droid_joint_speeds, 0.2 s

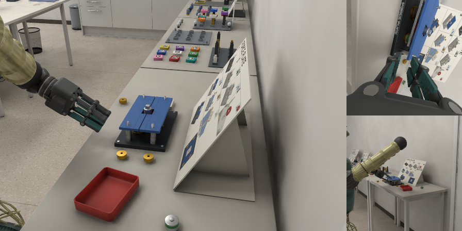R joints 127 20 60 137 54 88 41, 620 -1 905, 83 -14 -54, 53 -10 84, 26. Torso joints 463. Base. Camera 822 -769 1358, 1 87 -50, 100 0 1

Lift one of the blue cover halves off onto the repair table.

[-0.14, -0.72, -0.31, -0.12, -0.73, 0.81, 0.67, 0.77, 0.000, 0.000, 0.000, 0.00]
